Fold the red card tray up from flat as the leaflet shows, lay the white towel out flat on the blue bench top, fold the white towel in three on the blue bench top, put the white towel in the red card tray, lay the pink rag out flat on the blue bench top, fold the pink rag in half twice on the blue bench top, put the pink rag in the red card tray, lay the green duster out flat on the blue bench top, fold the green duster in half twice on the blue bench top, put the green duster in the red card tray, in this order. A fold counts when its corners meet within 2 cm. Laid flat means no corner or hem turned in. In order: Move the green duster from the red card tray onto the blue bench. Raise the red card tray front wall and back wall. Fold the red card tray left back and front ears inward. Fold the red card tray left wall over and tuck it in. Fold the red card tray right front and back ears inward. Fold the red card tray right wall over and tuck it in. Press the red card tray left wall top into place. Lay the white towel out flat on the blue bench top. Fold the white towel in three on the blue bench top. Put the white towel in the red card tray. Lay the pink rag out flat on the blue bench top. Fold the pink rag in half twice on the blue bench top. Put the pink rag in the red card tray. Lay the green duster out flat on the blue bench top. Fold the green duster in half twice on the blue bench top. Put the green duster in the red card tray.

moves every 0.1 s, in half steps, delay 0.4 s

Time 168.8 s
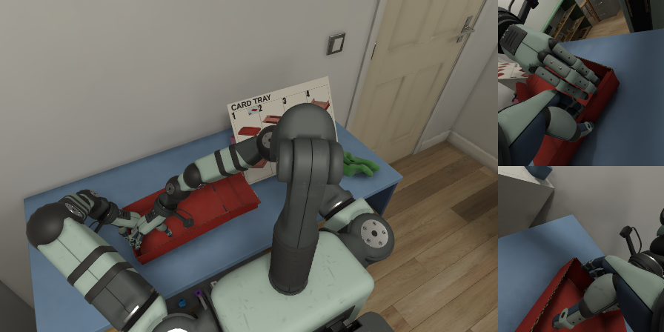C545 R430714382494600498410494456080t512489603i518589604m504596604r490590602e517635401 L412722389490599497405489469007t513471604i519450605m504452603r489453602e414628334

Rm499486503 Lt500493498i500501500
Lt500493498
Li501502499
Lt501494497
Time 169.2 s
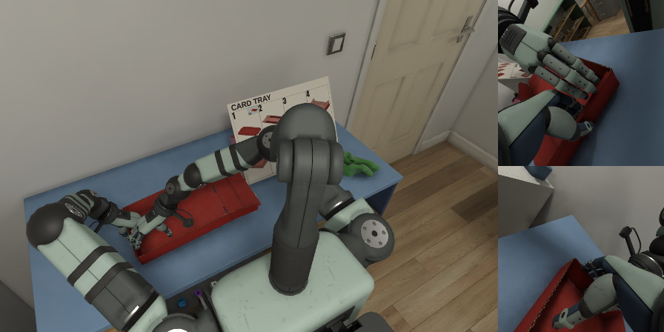C545 R430714382494600498410494456080t512489603i518589604m504591605r490590602e517635401 L412722389490599497405489469006t513469604i518449605m504452604r489453602e414628334

Rm499492503 Lm501502499
Rm499493503
Lm500503499
Rm499494502
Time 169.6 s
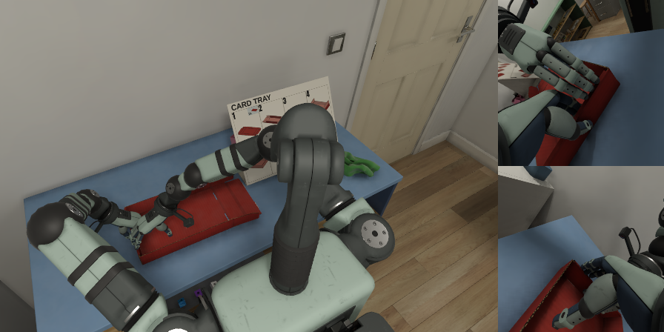C545 R430714382494600498411493456080t512489603i518589604m504587605r490590602e517635401 L412722389490599497405489469005t513467603i519448605m504451604r489453602e414628334

Lt500496499r500499500
R509522502m499495502 Lt500498499i500499500m500499500r500497500
R508514500 Lt501497499i499500500m500501499r500499500
R508508500 Lt501500499i500497500m500497500r500497500
R506502500m499495502 Lt500506500i499495500m500493500r500492500
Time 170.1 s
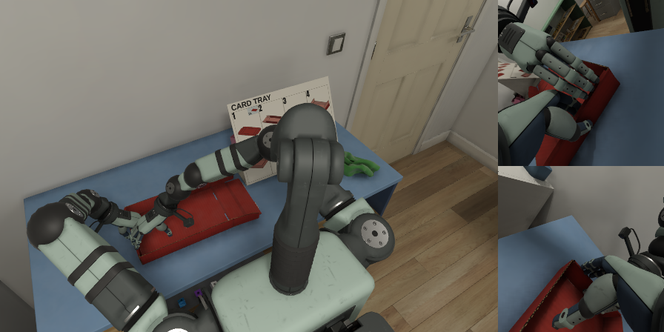C545 R430714382494600498411493456080t512489603i518589604m504588605r490590602e517635401 L412722389490599497405489469004t513467603i519449605m504452604r489452602e414628334

R506496500 Lt500509500m500491501
R506490499m499496501 Lt499509501m500494501
R506484499 Lt500506501
R503478497m500500499 Lt500504502i500500501m499500501
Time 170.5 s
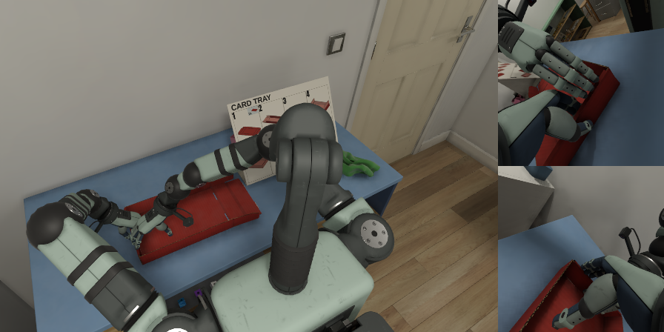C545 R430713382496600498410496456080t512489603i518589604m503588606r490590602e517634400 L412722389490599497405490469008t513468602i519446605m504449604r489449602e414628334

R501482498m501504498 Lt500502501
Rm501505498
R502498500m501504499 Li499500500
hold
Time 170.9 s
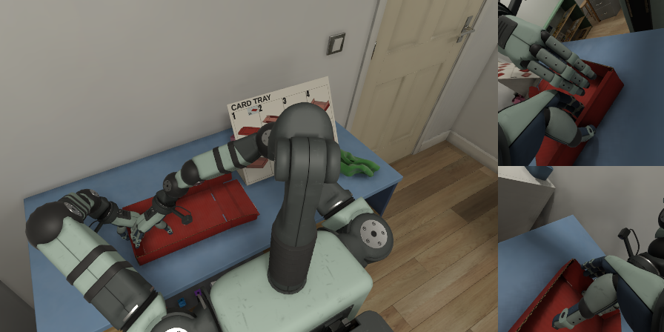C545 R431710382498600499410498456080t512489603i518589604m502584607r490590602e517631399 L412722390490599497405489469022t513478604i518443605m504443605r489443602e415628334

R504498499
Li500501499
hold
hold
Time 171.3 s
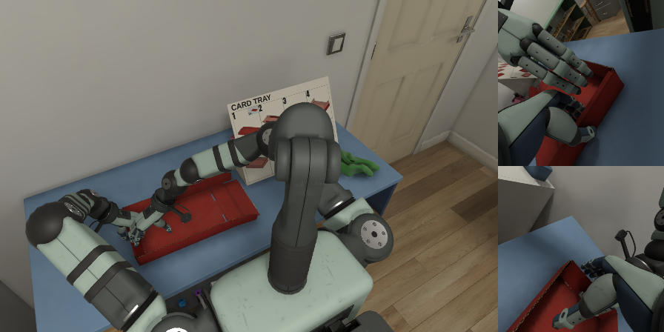C545 R431709382499600499410498456080t512489603i518589604m503589605r490590602e517630399 L412722389490599497405489469023t513478604i517442606m503443605r489443602e415628334

hold
L503500497
hold
Li501501500
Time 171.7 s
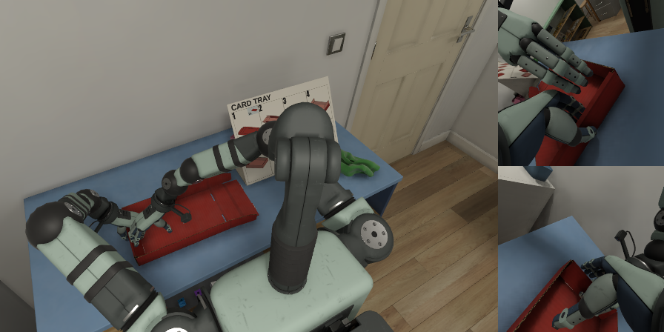C545 R431709382499600499410498456080t512489603i518589604m503589605r490590602e517630399 L412722389490599497405489469023t513479604i517443605m503443605r489443602e415628334

hold
L504498499t500499500
hold
hold
Li500501501
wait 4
Lt499498500i499500499
hold
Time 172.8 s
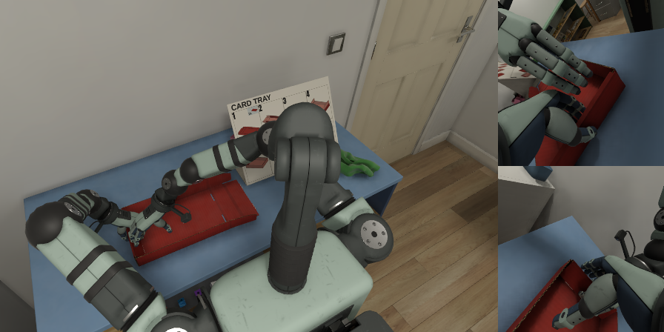C545 R431709382499600499410498456080t512489603i518589604m503589605r490590602e517630399 L412722389490599497405489469023t513479605i518443606m503443605r489443602e415627334

hold
Lt500498500
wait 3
Li501500500
hold
Lt500499499
Li500501500
hold
hold
Lt501499500
hold
Li500501500
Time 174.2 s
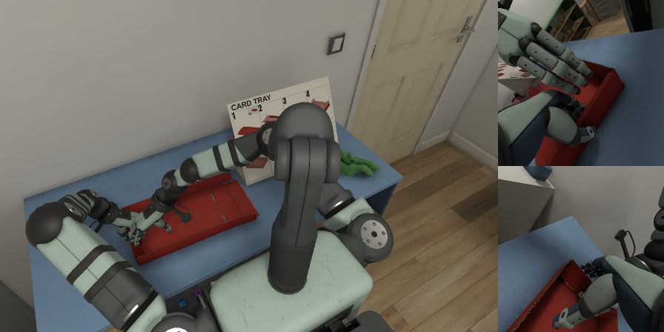C545 R431709382499600499410498456080t512489603i518589604m503589605r490590602e517630399 L412722389490599497405489469023t513478604i518443605m503443605r489443602e415627334

hold
hold
hold
hold
Lt500499500
hold
hold
hold
hold
Lt499499500i500502500
hold
hold
Li500501499
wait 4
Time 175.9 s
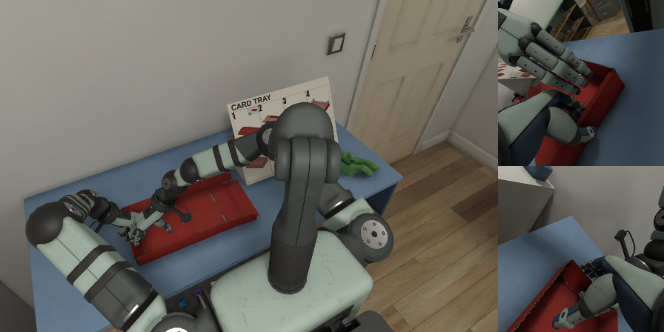C545 R431709382499600499410498456080t512489603i518589604m503589605r490590602e517630399 L412722389490599497405489469023t512478605i518443605m503443605r489443602e415627334

Lt500499500
hold
hold
Li499500500
hold
hold
Li500501501
Lt501499500
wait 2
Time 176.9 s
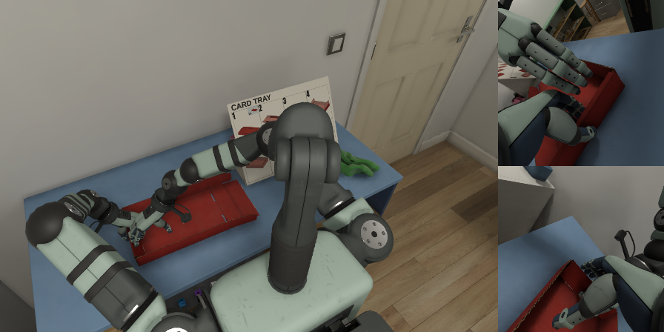C545 R431709382499600499410498456080t512489603i518589604m503589605r490590602e517630399 L412722389490599497405489469023t512478605i517443605m503443605r489443602e415627334

Lt500499499
Li501500499
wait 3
Lt500499500
hold
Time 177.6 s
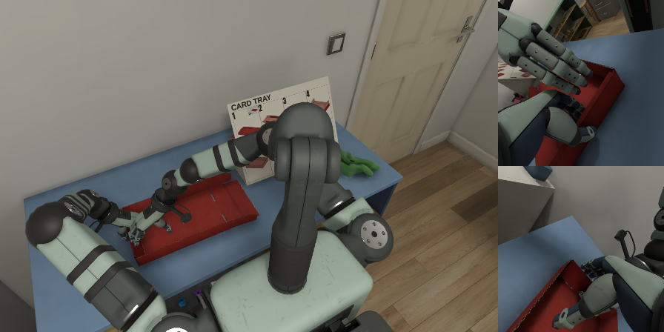C545 R431709382499600499410498456080t512489603i518589604m503589605r490590602e517630399 L412722389490599497405489469023t513478604i518443605m503443605r489443602e415627334

hold
hold
hold
Li499501500
hold
Lt500499501
hold
hold
hold
hold
hold
Lt499499499i501501500
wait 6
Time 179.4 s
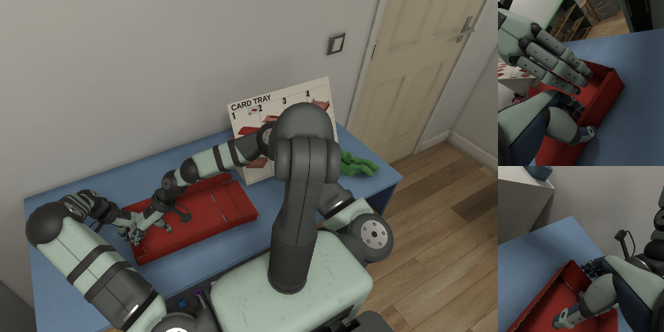C545 R431709382499600499410498456080t512489603i518589604m503589605r490590602e517630399 L412722389490599497405489469023t512478604i517443605m503443605r489443602e415627334

hold
Li499501500
hold
Lt500499499
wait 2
Lt500499500
hold
Li501501500
R501498498t500504502i500496501m500495500r500496500 L501500498t501497500i500503500m500501500r500503501
R497498495 L500504498t501491498i500506498m500503499r500506501
R492500492t500509502i500493501m500498500 L500506498t502484495i500510497m500505498
R489500490500498500500i500494501m500497500r500496500 L500506498t501483495i500510497
R490500492t500505500i500494500m500494500r500493500 L500506498t501485495i500510497m500504499
R492500494t500503500i500495500m500490500r500495500 L500506498t501492498
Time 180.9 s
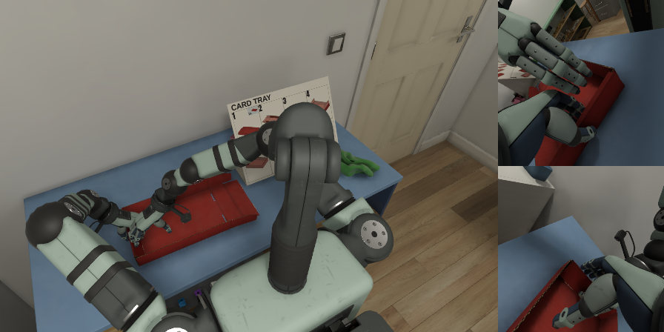C545 R430709382499600499410498456080t512492604i518586605m503586605r490587602e517630399 L412722389490599497405489469020t513477604i517445605m503444605r489445602e414628334

R492500494t500505500i500493500m500489500r500494500 L500504498t501495498i499508497
R490498492t500508500m500494500r500495500 L499504496t501494498i499510497m500503500r500501500
R488498493502498500500t500510500i500493500m500495500r500492500 Lr500504500
R490500492t500510500m500495500r500491500 L499506496
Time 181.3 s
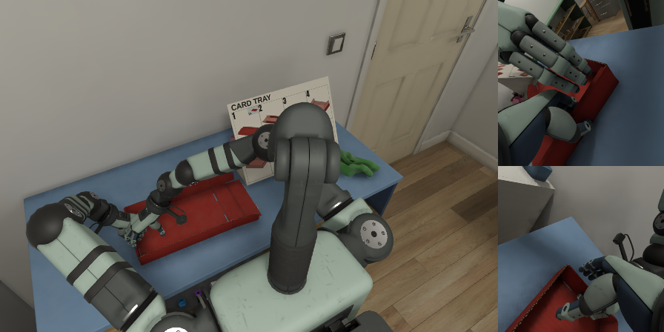C545 R427710380499600499411498455067t512499605i518578605m504580605r490580602e514632397 L411724389490599497405490469003t513465601i518450604m503449603r489449603e414629334

R490500494t500510500i500493500m500492500r500490500 L499506496t501490496i500511496m501503499
R490500494t500509500i500492500m500490500r500489500 L497506497t501492497i500510497
R490500492t500509500i500490500m500489500r500489500 Lt501487495i499513495m500504498r500501500
R490502492500498498500t500509500i500489500m500489500r500490500
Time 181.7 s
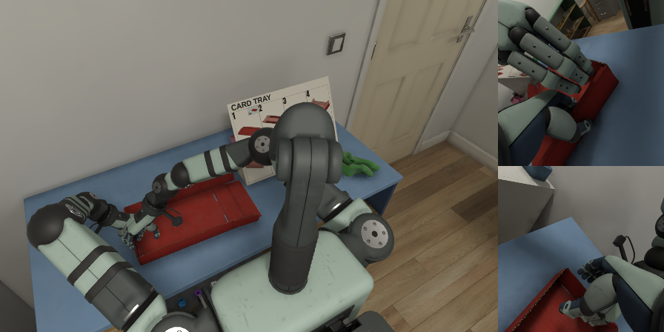C545 R425710378499600500411499454050t512509605i517571605m504572605r490572602e512632394 L411724389490599497405490469002t513466601i517451604m503451604r489452603e414629334

R489502490t500510500i500489500m500489500r500490500 L497506495t502482492i499515494m500505498
R491500490t500505500i500492500m500494500r500495500
R492500492t500505500i500495500m500494500r500495500 Lt502482492i500516494m501506498r501502499
R490500494t500505500i500494500m500494500r500495500 Lt502484493r501506498
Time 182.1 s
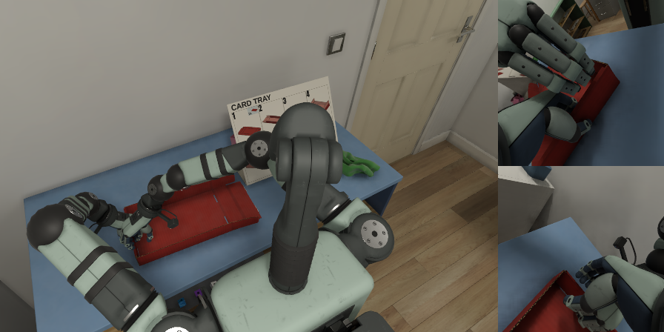C545 R422710377500600500411500454028t512519605i517561605m504559606r490559602e509634392 L410724389490599497405490469001t513466602i517451604m503452603r489453603e414630334

R493500496500498500500t500506500i500494500r500495500 Lt501486494i500514495m500505498r501505498
Rt500506500i500494500m500494500r500495500 Lt501488495i502510496m500504498
Rt500507500i500494500m500494500r500495500 Lt501490497i502508497m500502499r500502499
Rt500507500i500494500m500494500r500495500 Lt500493498i502507498
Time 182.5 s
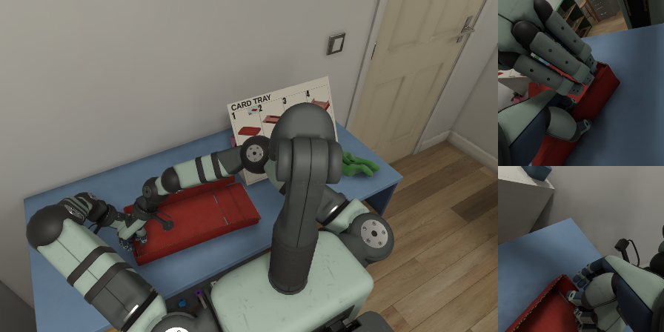C545 R420710375500600500411500454013t512526605i517552606m504551606r490552602e507635390 L410724389490599497405490469001t513466602i515452604m504452603r490454602e414630334

Rt501506498i500496499m500498499r500494500 Lt500495499i501505499m500501500r500501499
R500500500t502520492i499487495m500493497 Lt500497499i500504499
R499504502500504500500t503523489i499486494m500493496 Lt499498499i500503499r500501500
R500508502t506537475i498476487m501488493 Lt499499500m500500499r500499500
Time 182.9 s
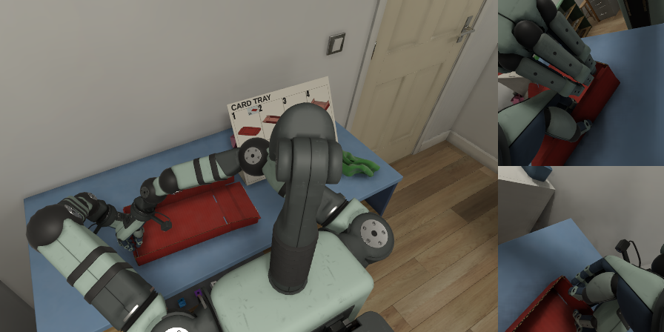C545 R419710375500600500412500453000t512533605i518545606m504544606r490546602e506636390 L410724389490599497405490470002t513467603i517452604m504453603r489455602e414630334

R500510500500504500500t506535477m501489494 Lt499499500m500499500
R500508500t506531479i497478488m501490494 Lt500496499i500504499m501500500r501500500
R502506500t506528482i498481490m501490495 Lt500494498m500500501r500501500
R504506499t506526484i498482491m500491495 Lt500495498
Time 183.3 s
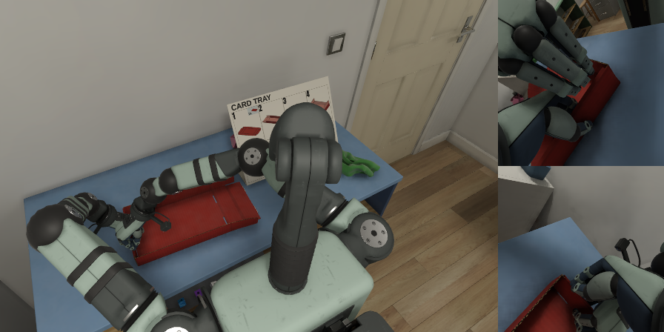C545 R419711375500600500411500454000t511541603i518542605m503541604r490542602e506636390 L410724389490599497405490469003t512468603i518452605m503453603r489455602e414630334

R503506497t505526483 Lt500494498i500505498m500501500
R503504497t504520489i498486493m499493496 Lt500496499i500505499r500501499
R504504499t503518491i498488494m498494497 Li499504499m500501500r500501500
R504508499t503517491 L501498498t500497499
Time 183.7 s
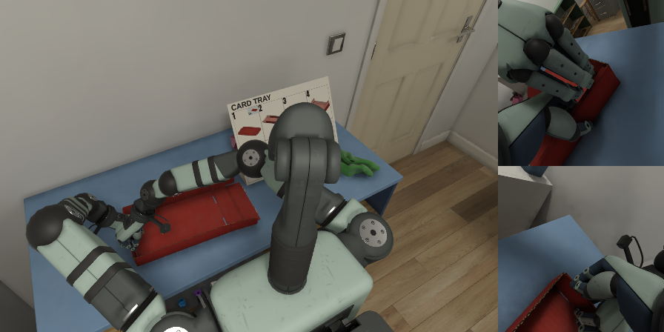C545 R418713376500600499411500455000t512542603i518541605m505541605r490542602e506637390 L410725389490599497405490469003t512468603i518452605m504452604r490454602e414630334

R502510501t504521489i498487494m500494497 L501496498t500498499i500502499
R502510501t505524486i497485493m500493497 L502496500t500499500m500499501
R502510501t504521488i497487493m500494497 L502496500t501500500i500501500
Rt503510496i499493497m500497499
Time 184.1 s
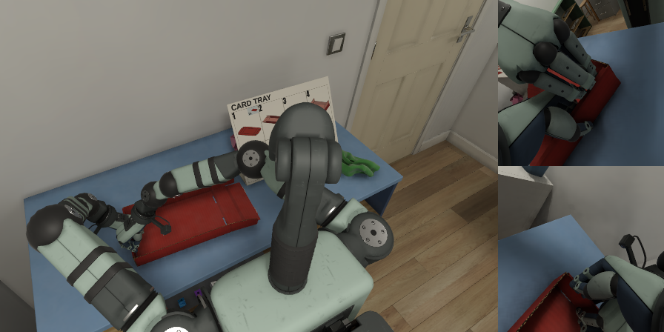C545 R418714375500600499411500455000t512542603i519540605m504540604r490542602e505638390 L410724388490599497405489469004t512469604i517453605m504453604r489455602e414630334

Rt503503499i500498499m501500500
Rt504515493i499491496m501497498 Li500501500
Rt504514493 Lt500499500
Rt504517492i497489495m501496498
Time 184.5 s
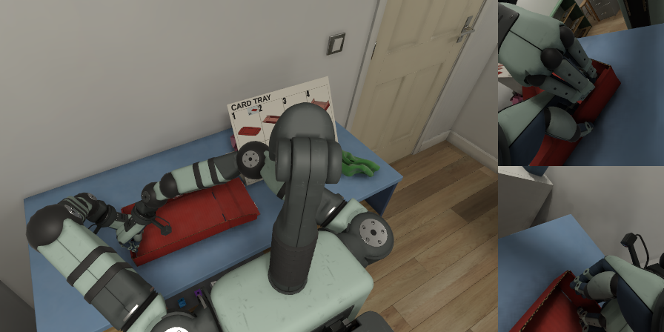C545 R418715375500600499411500455000t511542603i518540605m502539604r490542602e505638390 L410724388490599497405489469006t512470604i518452605m504452605r489455602e414629334

Rt500495502i497502501m500502502
R506502499t500496502i497502501m500503502r500501500 Lt500499500i500501500
R508494498t500493502i497504501m500506502r499503500
R510484500500500500500m500504501r500501500e506496507 Lt501500500
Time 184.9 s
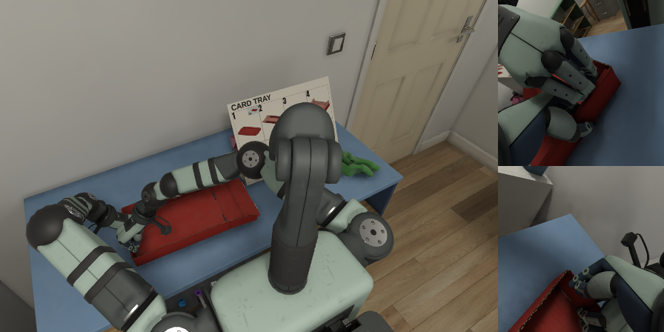C545 R418715376500600500411500455000t513544602i521538604m503538603r490542602e505638390 L410724388490599497405489469006t512471604i518452606m504452605r489455602e414629334

R507472502t501490501i499505500m500507501r500504500
R505466503t501493502i499502500m500503502r500500499
R506464500t501490502i500507501m500507502r500503500 Lt500499500
R506470500t501487502i500509500m500510502r500506500
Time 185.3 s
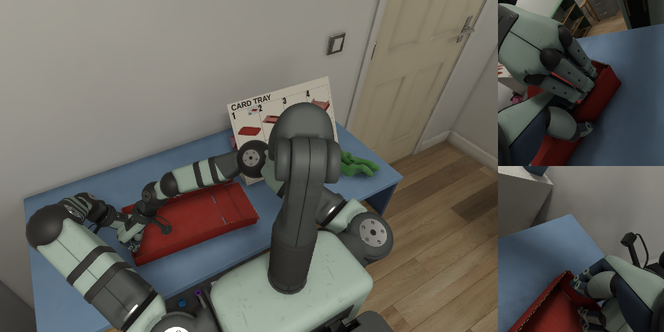C545 R419714376500600500410500455000t512542603i519541605m503540604r489544602e506637391 L410724388490599497405490469007t513471604i518452606m504452605r489455602e414629334

R506482499t501484502i500512501m500509501r500508500
Rt501480503i500513499m500512502r500508500
Rt500486501i500511499m500512501r500509500
Rm500510501r500508500
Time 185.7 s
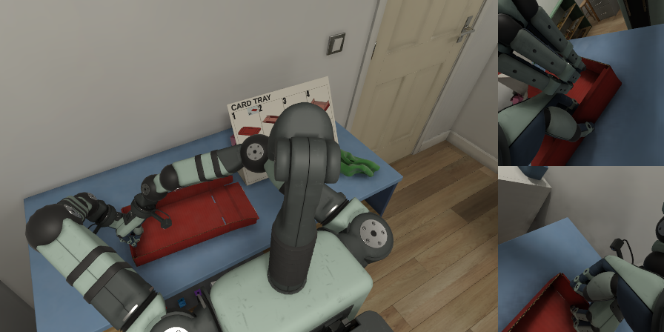C545 R420707376500600500410500456000t512541601i518544606m504541603r490547602e508633391 L410724388490599497405489469007t513472605i518452606m504452605r489455602e414629334

Rt500496500r500505500
Rt507502501i500507501m500504501
Rt528516497i501519500m500510502r499507501 Li500500499
Rt541533485i502541492m500538501r499519502
